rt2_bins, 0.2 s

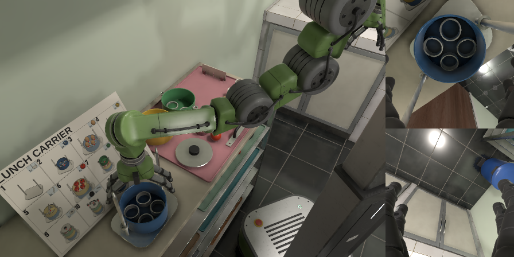R 409 -397 201, 0 0 -100, 42 91 0, 126, tips 18 -74 147, 18 74 147, -18 74 147, -18 -74 147. L 88 674 138, 0 1 -100, -16 -99 -1, 126, tips 19 87 138, 18 -87 138, -18 -87 138, -18 87 139. Base. Camera -384 700 859, 65 -25 -72, -36 -93 0

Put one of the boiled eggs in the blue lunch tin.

0 128 128 128 128 128 128 0 128 128 128 128 128 128 128 128 128 128 128 128 128 127 129 128 128 128 0 128 128 128 128 128 128 128 128 128 128 128 128 128 128 128
